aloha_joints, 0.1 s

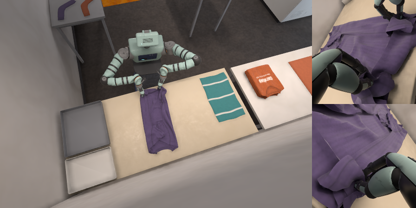R joints 81 61 -66 134 82 -102 112, 460 -109 27, -7 -1 -100, 98 19 -7, 0, tips 15 37 103, 18 50 106, 2 48 105. L joints 114 65 -92 141 77 -76 108, 427 76 71, -2 1 -100, -90 44 2, 0, tips 13 -36 103, 17 -46 105, 3 -45 104. Torso joints 136. Base. Camera 1085 -116 1430, -33 8 -94, 17 98 3
[1.981, 1.137, -1.614, 2.459, 1.352, -1.327, 1.880, 0.00, 0.013, -0.036, 0.103, 0.017, -0.046, 0.105, 0.003, -0.045, 0.104, 1.420, 1.065, -1.147, 2.343, 1.424, -1.773, 1.960, 0.00, 0.015, 0.037, 0.103, 0.018, 0.050, 0.106, 0.002, 0.048, 0.105, 0.136, 0.000, 0.000, 0.000]

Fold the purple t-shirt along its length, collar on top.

[1.999, 1.116, -1.611, 2.465, 1.384, -1.336, 1.888, 0.00, 0.014, -0.049, 0.098, 0.017, -0.038, 0.101, 0.004, -0.042, 0.103, 1.420, 1.065, -1.147, 2.343, 1.424, -1.773, 1.960, 0.00, 0.018, 0.065, 0.086, 0.016, 0.024, 0.093, 0.004, 0.035, 0.099, 0.136, 0.000, 0.000, 0.000]
